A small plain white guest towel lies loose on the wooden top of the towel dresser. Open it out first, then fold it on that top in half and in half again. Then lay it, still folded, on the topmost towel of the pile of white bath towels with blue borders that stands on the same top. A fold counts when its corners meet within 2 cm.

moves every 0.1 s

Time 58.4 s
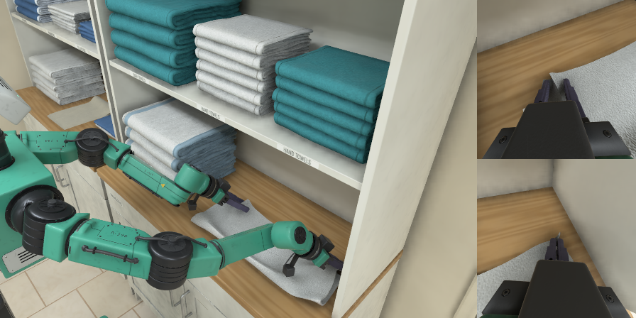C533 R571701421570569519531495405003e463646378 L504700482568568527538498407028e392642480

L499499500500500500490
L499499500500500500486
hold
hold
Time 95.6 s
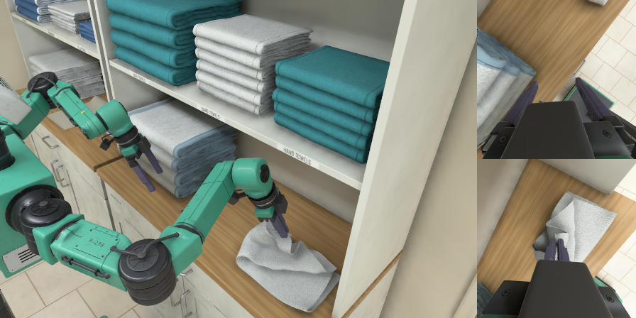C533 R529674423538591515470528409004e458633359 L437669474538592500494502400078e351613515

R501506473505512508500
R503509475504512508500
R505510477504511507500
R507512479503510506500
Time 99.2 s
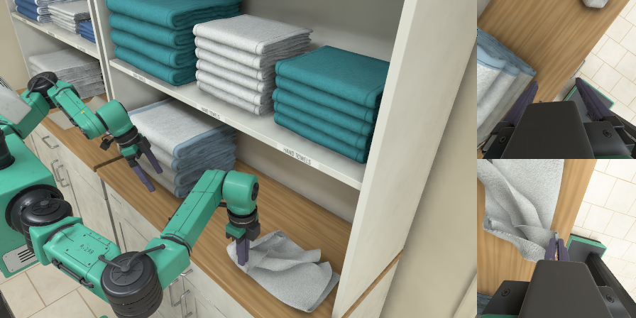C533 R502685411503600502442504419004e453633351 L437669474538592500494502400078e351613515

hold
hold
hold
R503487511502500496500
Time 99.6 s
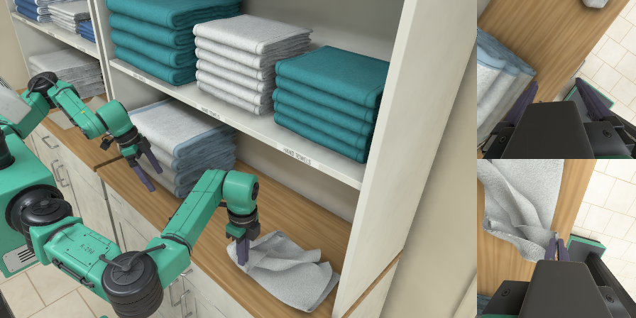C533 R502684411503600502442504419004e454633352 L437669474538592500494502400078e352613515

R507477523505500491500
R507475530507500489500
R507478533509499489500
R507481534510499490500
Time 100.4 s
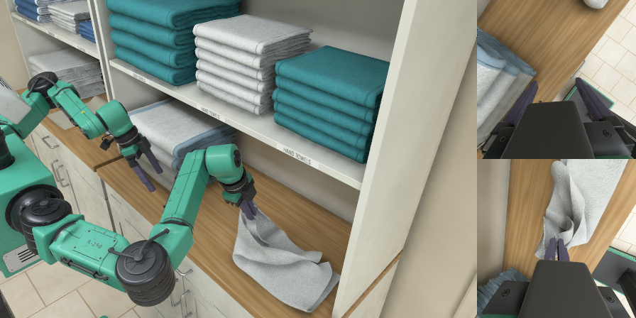C533 R508670440531591527451540422004e458633358 L437669474538592500494502400078e352613515

R500496541509496491500e506501510
R498499540508496492500e506501512
R495502538506496494500e507502515
R491506536503496496500
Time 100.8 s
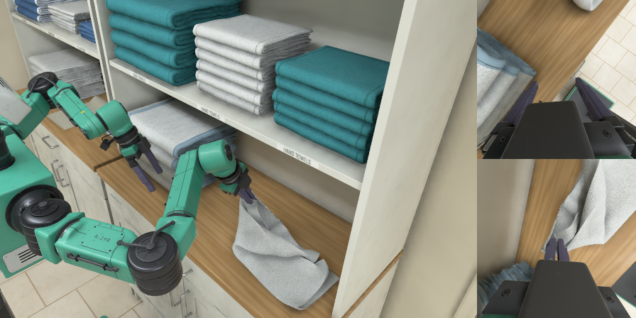C533 R507671457537585537460551424004e460633364 L437669474538592500494502400078e352613515

R489508534501495497500
R487510533500495498500
R486512532500495499500
R485513530499495500500
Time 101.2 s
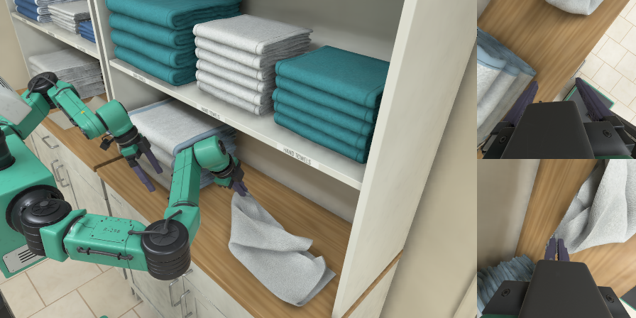C533 R502676471536585539466551421004e464635375 L437669474538592500494502400078e352613515

R485514528499495500500
R485515525499495500500
R486515523499495500500
R486516520499495499500
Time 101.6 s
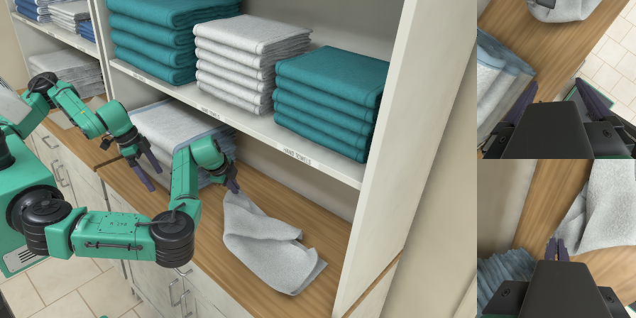C533 R497683482533586539471549418004e465638384 L437669474538592500494502400078e352613515

R485517518499495499500e500504515
R486517518499495500500e500502516
R486517517499495500500 Le500498499
R486518517499495500500
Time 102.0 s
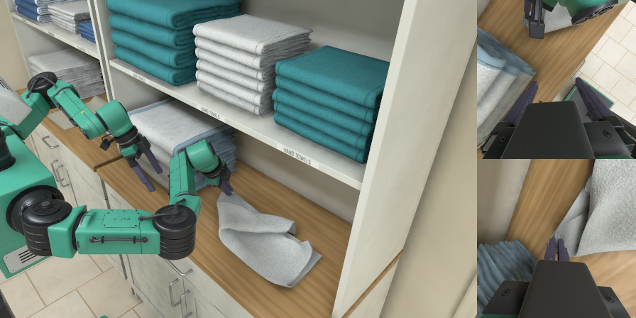C533 R491691490530587540477547415004e465639391 L437669474538592500494502400078e351613515

R486517516499495500500
R491510510
hold
hold
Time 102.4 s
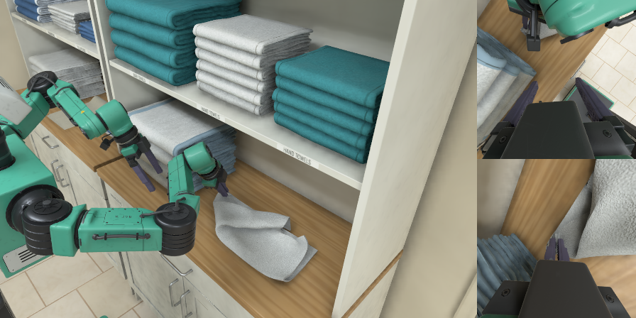C533 R488695493529587540479547414004e464641395 L437669474538592500494502400078e351613515

hold
R499499500500499499500
R499499500
hold
hold
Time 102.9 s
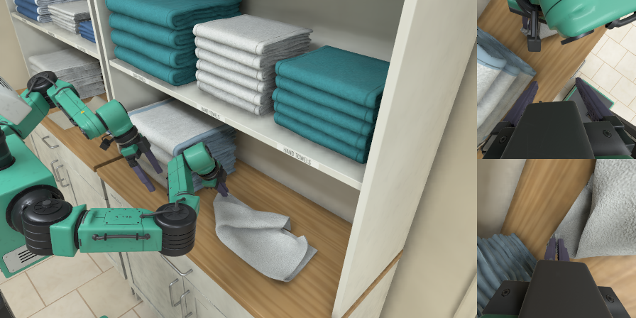C533 R488695493529587540480547414004e464641395 L437669474538592500494502400078e351613515

R499498499500500500513
R499497499500500500529
R499496500
R499497500500500500528
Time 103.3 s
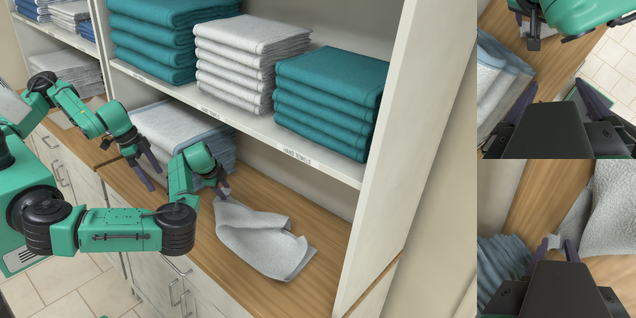C533 R488694493529587540480547414048e464641395 L437669474538592500494502400078e351613515

R499497500
R499495498
R500483493499499499500 L500500500
R502472486499497498500 L502500499500499500500
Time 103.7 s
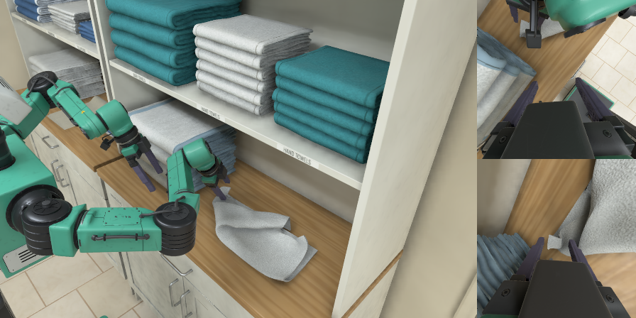C533 R488689491530587540481546413051e464640394 L437669474538592500494502400078e351613515

R510471478497493495500 L505501498500498499500
R520477470494489493500 L509502498500496499500
R529484464492485491500 L512503498500495499500
R534489460492483489500 L514504499500495499500
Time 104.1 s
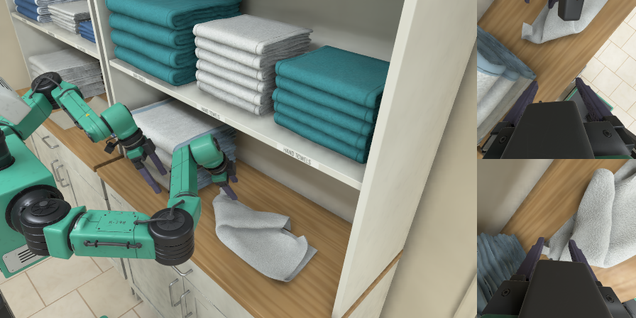C533 R498681478532586538502540408051e465636384 L442670473539592502500502400078e355613514

R538492458491482488500 L517506499500495498500
R540494457490481488500e496493474 L520506500499494498500
R541498458490480488500 L524508502499493497500
R541502459490480488497 L528510504500493497497
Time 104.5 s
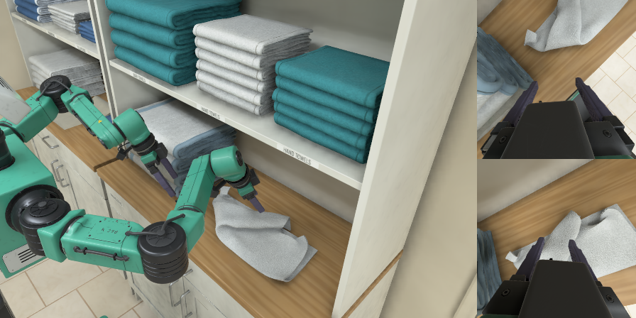C533 R516679460537585537535524409051e463634372 L451674474541591505509501400078e362614511

R542507461490480489500 L532511507500493497500
R543510462489481490496 L536513509500493497496
R543512462489481490500 L539514510500493496500
R543513462489480490500 L540514510500492496500e527511480
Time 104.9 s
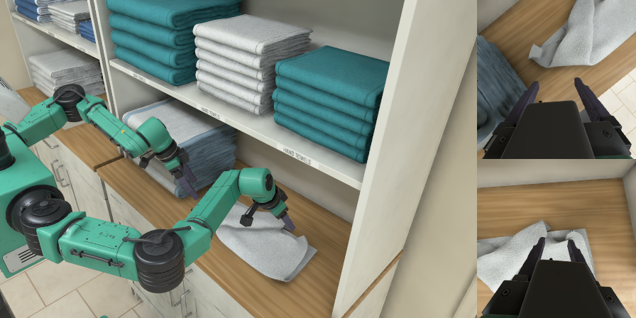C533 R535684444539585535562504421047e462635367 L468680478543590509519501402074e373619505

R543512462489480490500 L540515511500492496500e527512477
R540511465490482490500 L537513510500493496500
R524507479494489493500 L523508507500496497500
R507501493497496497500 L507501503501498498497
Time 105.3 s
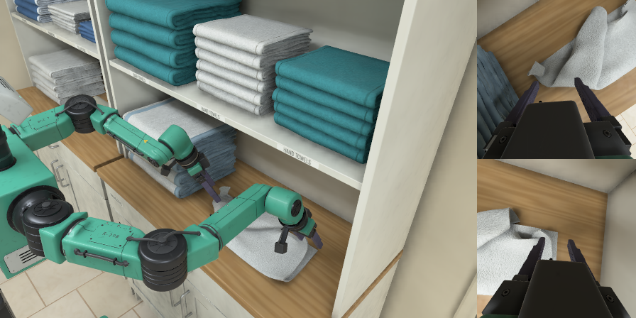C533 R549689432540585534576489436047e462636370 L481685481545588513528500404074e382624497

L499498501501500499497
R497497501 L497497500500500499500
hold
hold
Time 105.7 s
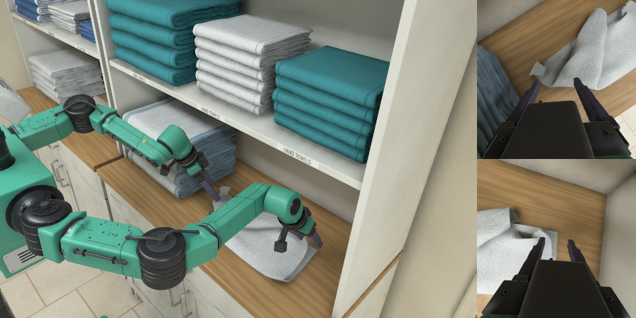C533 R549688432541585533576488437047e462636370 L480684481546588513528500404071e382624497

hold
hold
L498499500
hold
hold
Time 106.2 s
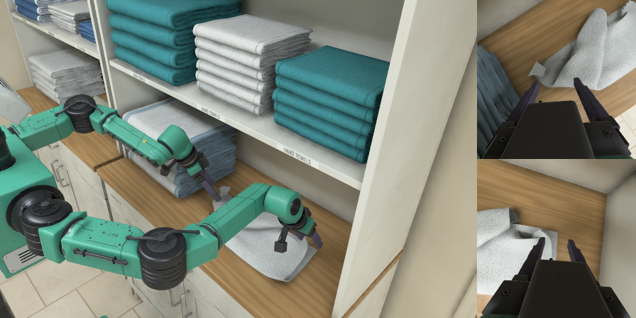C533 R549689432541585533576488436047e462636370 L480684481546588513528500404071e382624497

R498499500
L499500500
hold
R498498500 L499499500
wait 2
R507502497500503498500 L503503511503496498503
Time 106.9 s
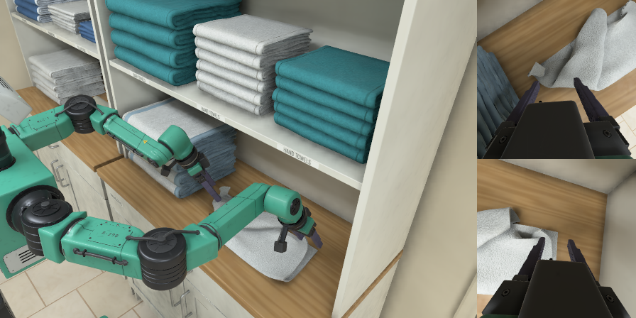C533 R549688432541585533576488436047e462636370 L481685481546588513528500404071e382624497

R515505493501507497503 L508507522507492496504
R518508492501509496500e503502510 L510510527508491495500
R517508493500508496500e504500512 L509509525508491495500
R513509496500506497500e503504513 L506506519506493495500
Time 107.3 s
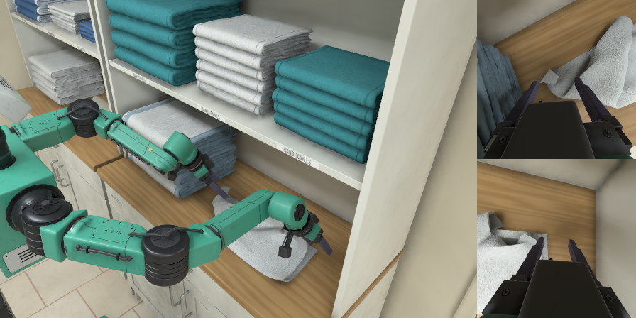C533 R556692430548583529569485429050e463637373 L485688491548583528540508408075e384627494

R508511498501504498500e501508510 L503503512504496497500
R503514501502502498500e500507506 L501501506502498498500
R500515503502500499500 L499500502501499499500
R493511509504499503500 L501503501
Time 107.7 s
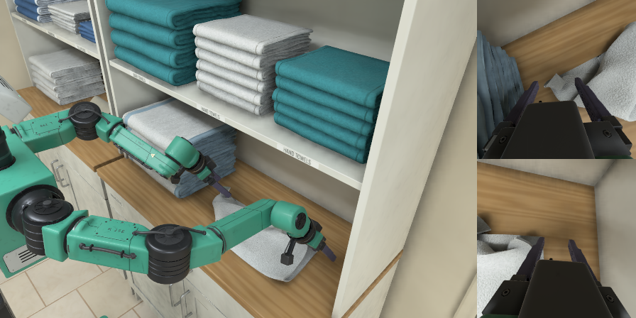C533 R559698430550581529566486426050e464639376 L486690494549581533544510411075e385628493

R487505514505498507500 L503507503
R485501515505498508500 L504509504
R485501516505498508500 L504509504
R487502513504498508500 L504508504
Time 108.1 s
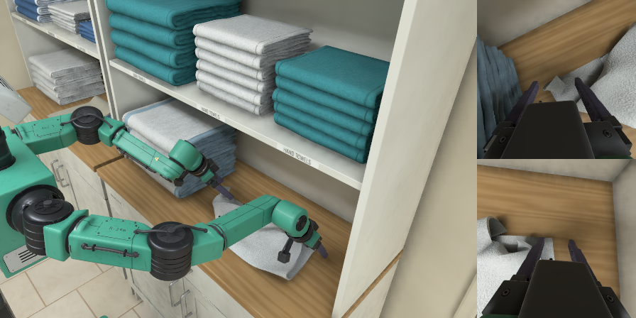C533 R554700436541584536569498427050e464640379 L489694496549581533544510411075e387631491

R489503510504498506500 L504508504
R492504506 L504508503
R496504502501500501488 L503506503500500500487
R496503501 L501504501
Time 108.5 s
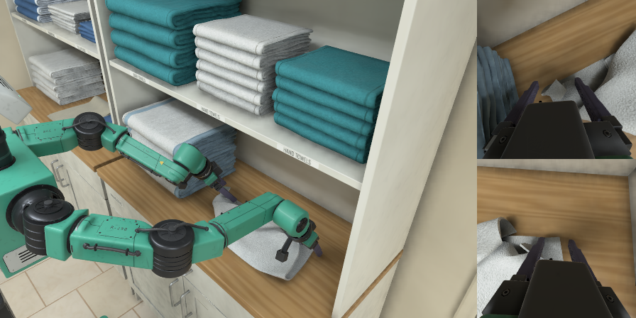C533 R552702439535584540570505428049e464640381 L491697497549581533543510411075e388634488

R495503503500500501479 L500501501500500499473
R495503502500500502500
R495503502501500502490 L499499500500500500487
R495503504501500501490 L499499500
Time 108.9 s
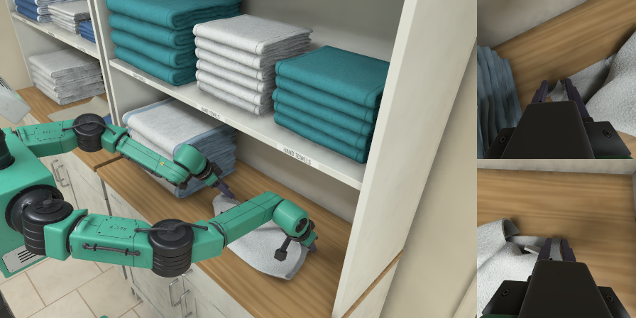C533 R550702440534584542569508428020e464641380 L491698498549580533544510411035e389635488

R494503504500500501490 L499499500500500500490
R493502505497500499490 L499499500500500500490
R493502505494500497494 L499499501500500500490
R493502505492499494494 L499499500500500500490
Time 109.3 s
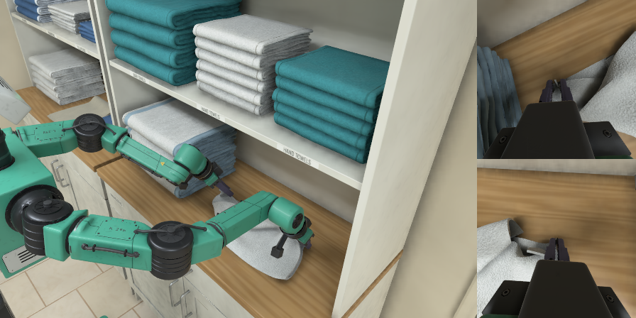C533 R549702442536585539569504428004e464640379 L491697498549581533544510411015e389635488

R495502503491499492500 L499499500500500500492
R496502501494500494500 L499498499500500500492
hold
L498499500
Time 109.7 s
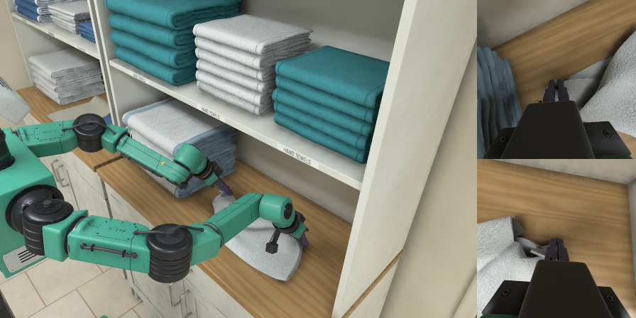C533 R548701443543584533569493428003e464640377 L491697497549581533544510411006e389635488

hold
hold
hold
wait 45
R499494497500500501500 L497492498
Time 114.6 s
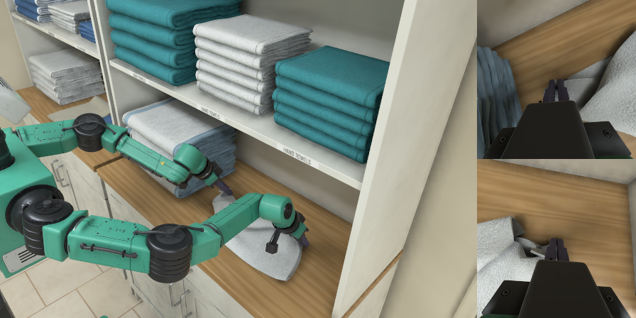C533 R548701443542584533569493428003e464640377 L491697497549581533544510411006e389635488

R499485494501500501500 L496484496
R499478492502500501500 L494480494
R496477489e499489492 L491480493500500501500e496485502
R494476487500500502500 L489480491500501502500
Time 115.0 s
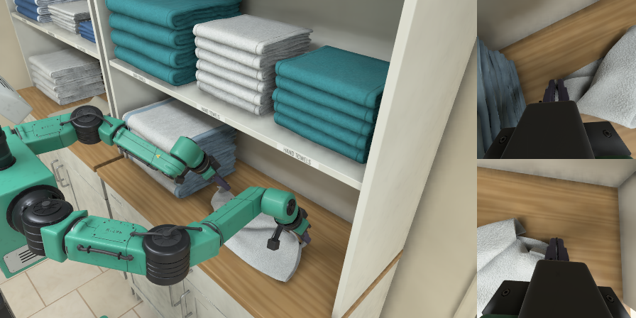C533 R547693439541584535570496428003e463637373 L489689495549581533543510410006e387630490

R492476484499500503500 L488480490499501503500
R490477481499499503500 L486481488499501504500
R488478479498499503500 L484481486499502504500
R487477477497498503500 L483481485499502505500
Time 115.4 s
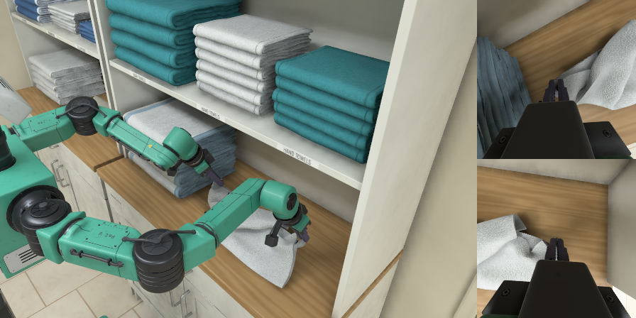C533 R543684431537587533570497429003e461634367 L483681489545584531540511409006e385623493

R486476476497498503500 L482481484498502506500
R486476475497499504500 L483481484498502506500
R486476475497499504500 L483481485498502505500
R486477476496498504500 L483481485499502505500e497486498
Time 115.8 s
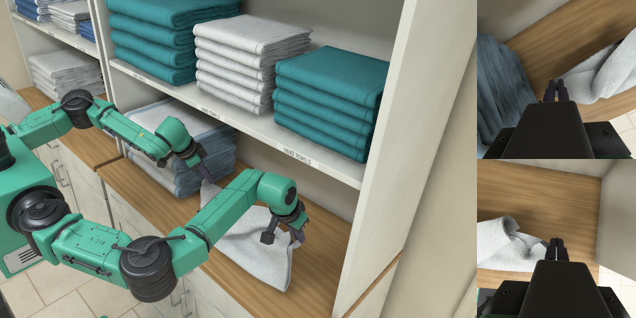C533 R538674420532590530572498431003e459632360 L477673482540588527537512408006e383618493

R487478478496498503500 L483483486499501505500
R491486486498499502500 L489489491499501504500
L495495497
R499499500
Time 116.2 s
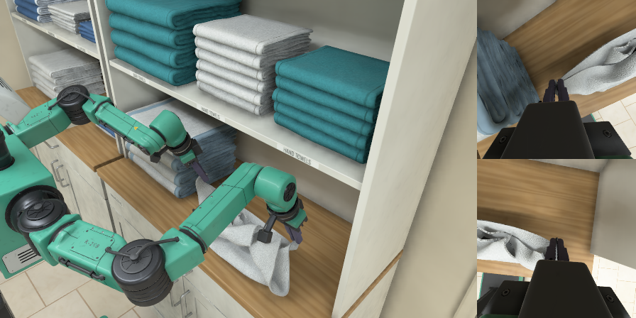C533 R536670415530591529573498432003e457631357 L473669479536590526535513407005e382615493

hold
hold
hold
hold
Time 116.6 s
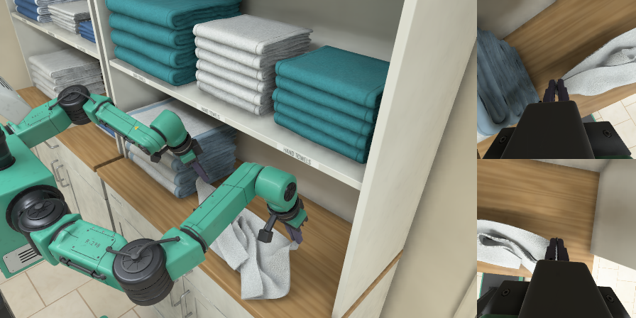C533 R536670415529591528573498432003e457631357 L473670479536590526535513407005e382615493

hold
hold
hold
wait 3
R490489485497500503500 L488490487499500505500
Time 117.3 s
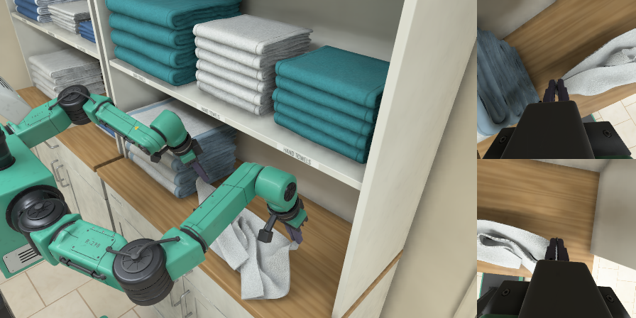C533 R536670415529591528573498432003e457631357 L473670479536590526535513407005e382615493

R482479471495500505500 L478481475497501510500
R479472466 L475474470496502511500
R479470468500500500500 L475471472495501510500
R480469472502500498500 L477468475495501509500
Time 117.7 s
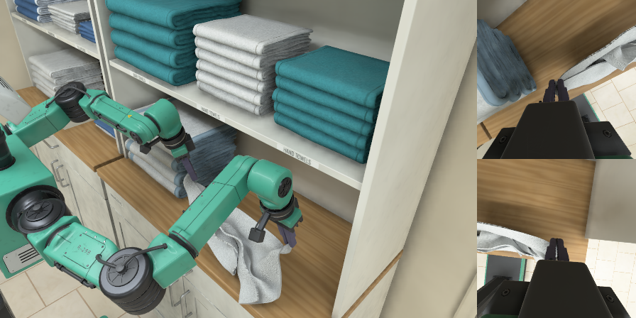C533 R528660403526593525573498432003e453630351 L465660468524595520532512406005e383610489

R482467475503500497500 L478467477494501508500e501485486
R482465476504500496500 L479466478494500506500
R482464477506499495500 L479465479495500504500
R482462478507499494500 L480463480496500502500
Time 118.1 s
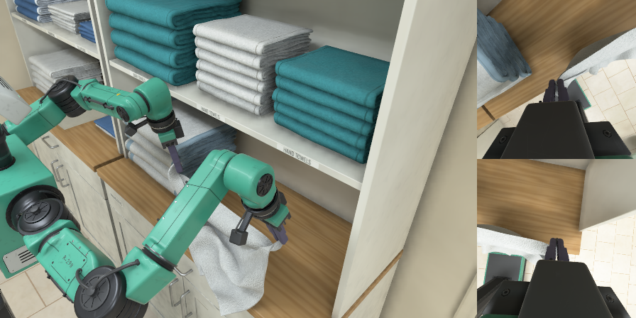C533 R522646392532589531573497432003e446631343 L457646459516598512530507405005e382604485

R483461479507500493500 L480463481497500500500
R483461480507500492500 L481462482497501497500
R483462481508500492500e490507492 L482462483497501495500e488482498
R483465481507500492500 L481466484497500495500
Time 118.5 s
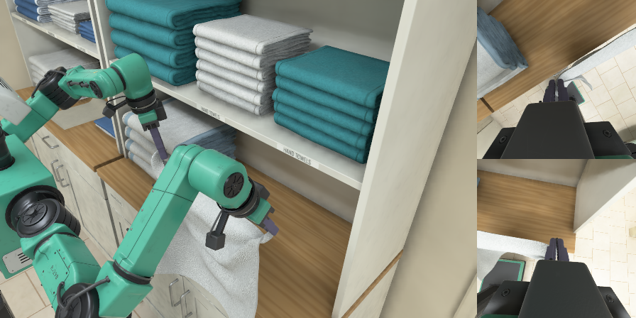C533 R515630384542581540572497431003e441633338 L449630451519598508529502404005e378597483

R483470481505500493500 L481471483495500497500
R482478482502501494500 L481479482493501499500
R482486482499502495500 L481487482490501502500
R481496482495502496500 L480498483486502507500
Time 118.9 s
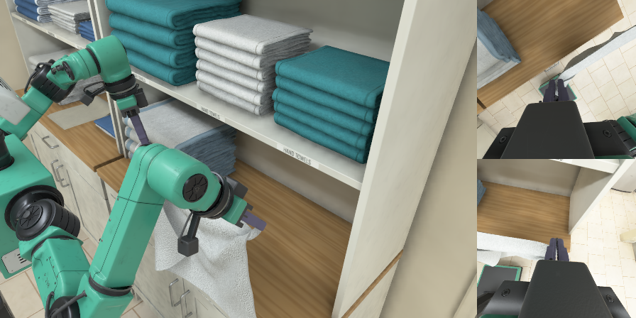C533 R508620376550575543571492430003e437636335 L442621443522598498529492405005e375594485

R481504483492502497500 L481506484484502509500
R487505489494502499500 L487506490489501507500
R494502496 L494501496
hold
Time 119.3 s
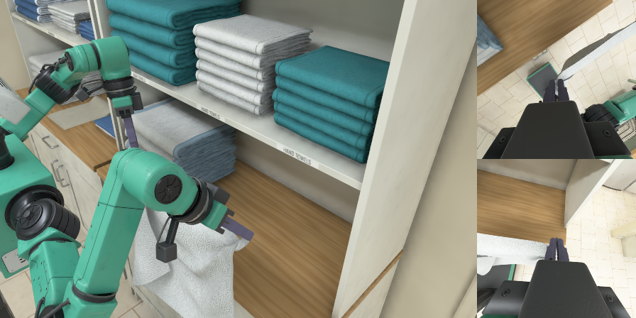C533 R503622371554577536569485429003e433638333 L437622438513598483528480406005e375597488

hold
hold
hold
L498500501
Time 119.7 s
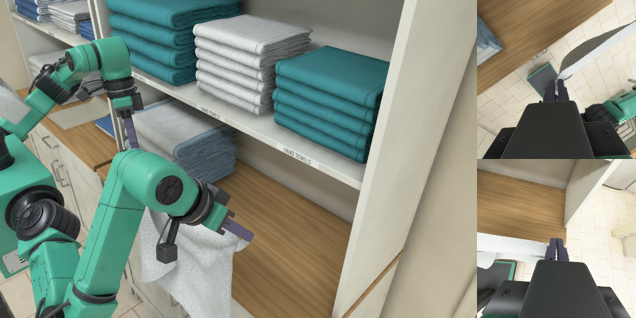C533 R503622371553577536569486429003e433638333 L437622438512598483528480406005e375597488

L498500501
hold
hold
hold
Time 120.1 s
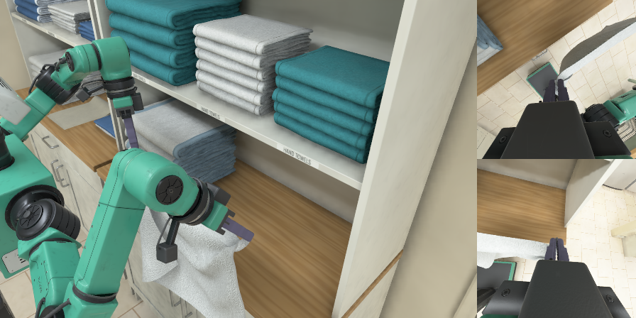C533 R503622371553577536569486429003e433638333 L437623438512598483528480406005e375597488

hold
hold
hold
hold
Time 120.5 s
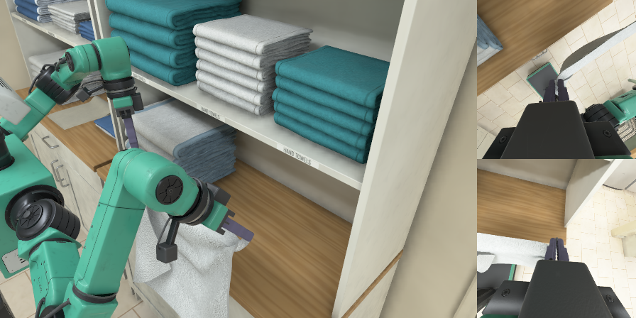C533 R503622371553577536569486429003e433638333 L437623438512598483528480406005e375597488

hold
hold
hold
hold
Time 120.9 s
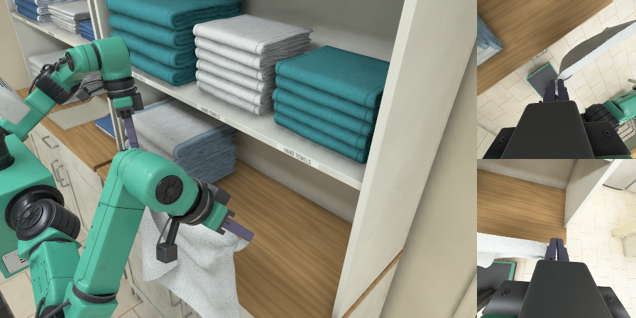C533 R503622371553577536569486429003e433638333 L437623438512598483528480406005e375597488

hold
hold
hold
hold
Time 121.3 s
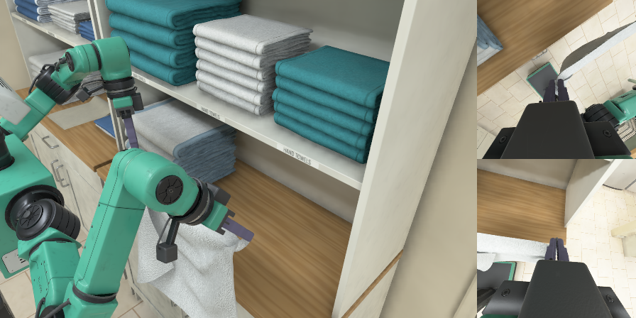C533 R503622371553577536569486429003e433638333 L437623438512598483528480406005e375597488

hold
hold
hold
hold
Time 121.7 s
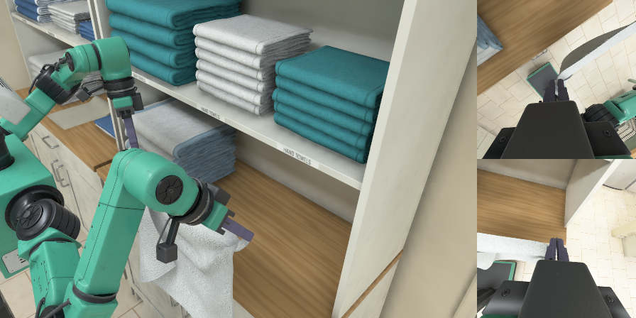C533 R503622371553577536569486429003e433638333 L437623438512598483528480406005e375597488

hold
hold
hold
hold
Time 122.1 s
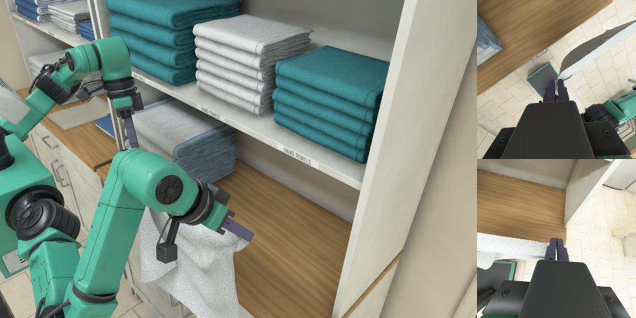C533 R503622371553577536569486429003e433638333 L437623438512598483528480406005e375597488

hold
hold
hold
hold
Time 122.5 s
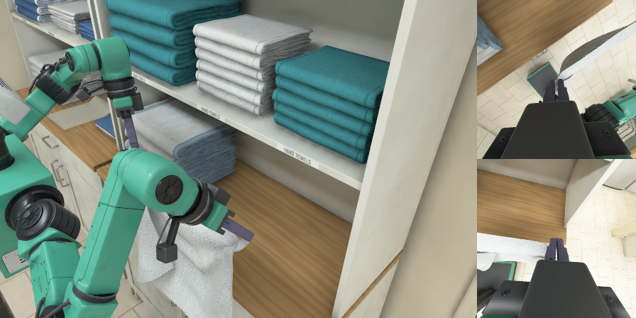C533 R503622371553577536569486429003e433638333 L437623438512598483528480406005e375597488

hold
hold
hold
hold
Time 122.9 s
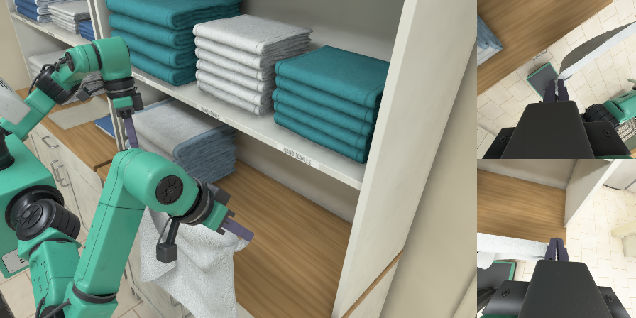C533 R503622371553577536569486429003e433638333 L437623438512598483528480406005e375597488

hold
hold
hold
hold
